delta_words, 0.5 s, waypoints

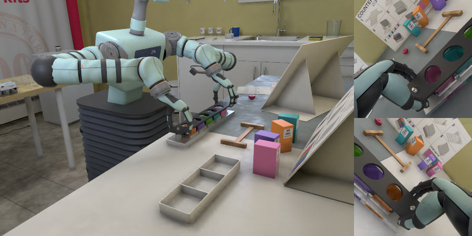R -7 334 845, 0 100 0, 82 0 -58, 49, tips 13 9 104, 20 70 106, 5 70 105. L 165 333 1090, -1 100 0, -81 -1 58, 49, tips 13 -8 105, 20 -70 105, 6 -70 105. Base. Camera 384, -2 33 94, 100 5 0

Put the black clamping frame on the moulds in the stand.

R left 1 down 9 close 15t502514499i499493499m500493499 L left 1 down 9 tipaway 0 close 15t500486498i500507499m499506499 B500500500
